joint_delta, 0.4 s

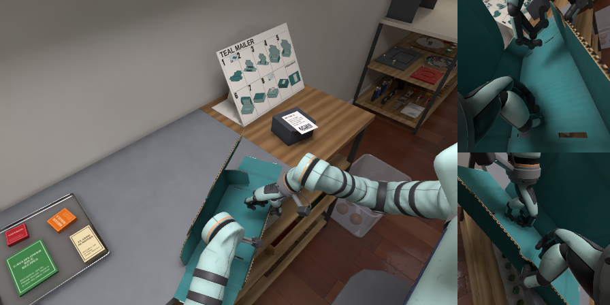R joints 37 25 -30 123 66 -114 63, 447 -70 898, 0 0 -100, 86 50 0, 25, tips 16 14 90, 13 66 91, 5 36 62. L joints 45 30 -41 107 61 -90 51, 484 40 848, -1 0 -100, -80 60 1, 3, tips 15 -29 89, 15 -51 89, 6 -37 58. Torso joints 236. Base. Camera 170 332 1575, 52 -51 -68, -70 -72 0

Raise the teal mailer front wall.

R476507495527487492520501t498499501i500500500m500500500 L496499496495496504495502t500502501i500499502m500501501 B500500500
